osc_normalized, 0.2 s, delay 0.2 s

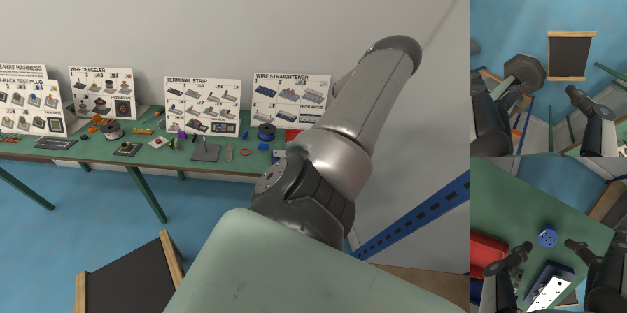R -6 -846 52, 0 0 -100, -78 63 0, 53, tips 0 -36 145, 23 102 130, 0 34 146, -23 102 130. L 454 148 214, 0 0 -100, 82 -57 0, 57, tips 0 38 145, 23 -102 130, 0 -36 146, -23 -99 133. Base. Head -63 43. Camera 90 -76 587, 33 -64 -69, -89 -46 0

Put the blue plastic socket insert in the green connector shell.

[0.003, 0.000, -0.037, 0.000, 0.000, 0.000, 0.15, 0.000, 0.000, 0.000, 0.000, 0.000, 0.000, 0.000, 0.000, 0.000, 0.000, 0.000, 0.000, 0.000, 0.000, 0.000, 0.000, 0.000, 0.000, 0.09, 0.000, 0.000, 0.000, 0.000, 0.000, 0.000, 0.000, 0.000, 0.000, 0.000, 0.000, 0.000, 0.000, 0.000, 0.000, 0.000, 0.000]
